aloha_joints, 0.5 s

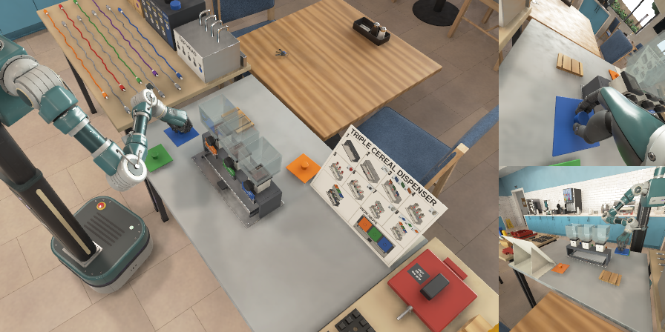R joints -2 48 -24 118 4 -86 83, 421 -300 102, 0 0 -100, 70 -71 0, 17, tips 15 32 124, 24 62 125, 6 65 125, -10 41 56, -22 41 51. Torso joints 790. Base. Camera -283 -1125 1320, 48 33 -82, 57 -82 0
[-0.036, 0.838, -0.425, 2.066, 0.076, -1.501, 1.447, 0.17, 0.015, 0.032, 0.124, 0.024, 0.062, 0.125, 0.006, 0.065, 0.125, -0.010, 0.041, 0.056, -0.022, 0.041, 0.051, 0.790, 0.000, 0.000, 0.000]

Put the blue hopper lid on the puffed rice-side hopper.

[0.166, 0.936, -0.270, 2.327, 0.364, -1.882, 1.348, 0.02, 0.016, 0.043, 0.121, 0.023, 0.056, 0.124, 0.006, 0.058, 0.123, -0.010, 0.043, 0.056, -0.021, 0.041, 0.051, 0.791, 0.000, 0.000, 0.000]
